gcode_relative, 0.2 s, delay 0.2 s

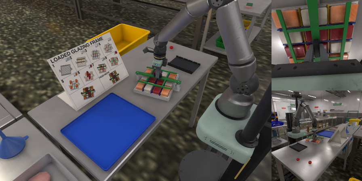R 479 15 76, 0 0 -100, 29 -96 0, 16. Base. Camera -11 815 749, 49 -58 -65, -77 -63 -1

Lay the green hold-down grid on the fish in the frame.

G91 G1 X0.0 Y0.0 Z-3.9 A0.0 B0.0 C0.0 S9.7
